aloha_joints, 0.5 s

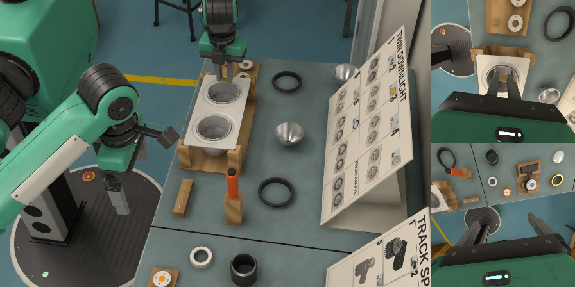R joints 115 75 -83 115 -69 115 -135, 432 -407 1118, 0 0 -100, 0 -100 0, 110. L joints 82 35 -78 116 -93 100 -16, 492 109 919, 0 0 -100, 99 -11 0, 18. Torso joints 553. Base. Camera 738 -957 1868, -18 65 -74, 98 19 -6
[1.425, 0.617, -1.356, 2.031, -1.627, 1.742, -0.285, 0.17, 2.005, 1.306, -1.446, 2.013, -1.211, 2.002, -2.348, 1.00, 0.553, 0.000, 0.000, 0.000]

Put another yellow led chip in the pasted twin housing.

[1.403, 0.568, -1.375, 2.015, -1.663, 1.725, -0.153, 0.14, 2.006, 1.306, -1.446, 2.013, -1.211, 2.002, -2.348, 1.00, 0.553, 0.000, 0.000, 0.000]
